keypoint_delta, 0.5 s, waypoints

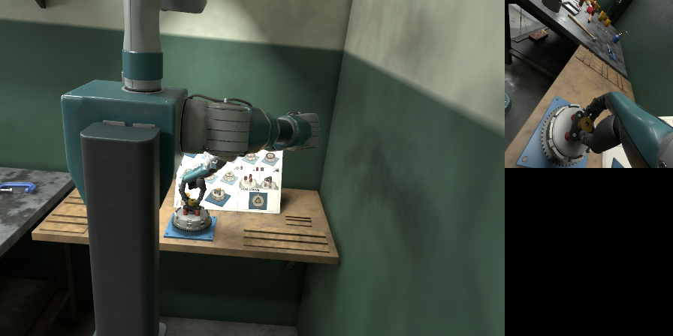R -153 649 1238, 2 100 0, -99 2 16, 23, tips 16 28 124, 24 67 125, 6 66 125, -10 42 56, -22 42 51. Base. Camera 757, 3 38 92, 100 -9 0

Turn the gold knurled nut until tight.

R501501500482499491520499510t501514496i499493499m500493498r500500500l500500500 B500500500
